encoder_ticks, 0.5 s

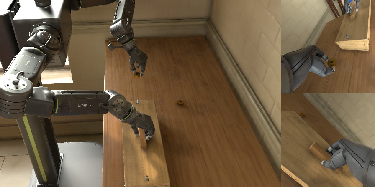R joints 51 101 -71 123 68 -35 30, 410 -411 108, 0 2 -100, 100 9 0, 17, tips 13 24 104, 19 53 105, 4 53 105, -11 52 103, -23 52 91. L joints 95 18 -102 118 53 -64 73, 417 -83 147, -1 0 -100, -77 63 0, 9, tips 14 -24 104, 12 -55 105, 6 -38 53, -8 -36 47, -18 -35 43. Torso joints 742. Base. Camera 349 -1167 893, 6 78 -62, 100 -7 0
2623,3199,1242,3443,2816,1650,2391,17,13,24,104,19,53,105,4,53,105,-11,52,103,-23,52,91,3125,2250,892,3395,2655,1324,2878,9,14,-24,104,12,-55,105,6,-38,53,-8,-36,47,-18,-35,43,742,0,0,2048

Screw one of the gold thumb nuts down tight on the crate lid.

2624,3200,1244,3444,2820,1647,2388,1,13,47,95,17,38,100,3,48,103,-10,50,102,-23,52,91,3116,2099,905,3354,2634,1232,3005,0,14,-31,102,14,-46,103,5,-38,54,-9,-36,47,-18,-35,43,741,0,0,2048
